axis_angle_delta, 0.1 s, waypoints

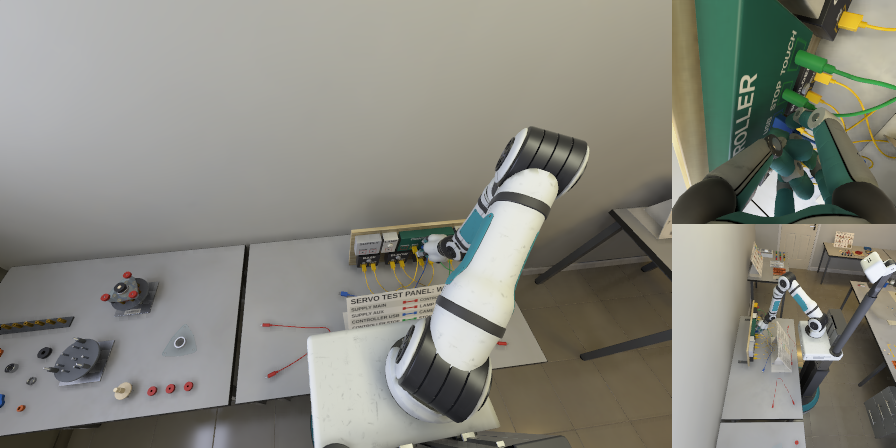R 500 -255 981, 51 2 -86, -68 62 -39, 23, tips 0 32 89, 14 -2 144, -6 -8 126, -8 14 145, 18 4 103. Base. Camera 12 174 1875, 59 -9 -80, -14 -99 0

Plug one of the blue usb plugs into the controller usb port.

position: 0.0 0.0 0.0; rotation: -0.32 -0.91 -0.27 0.7; gripper: 1.9; thumb: 0.0 -0.4 1.1; index: -1.9 0.4 -1.2; middle: -0.6 -0.9 -1.5; ring: 1.1 -1.7 -1.2; little: 0.2 0.2 -1.0
base: 0.0 0.0 0.0
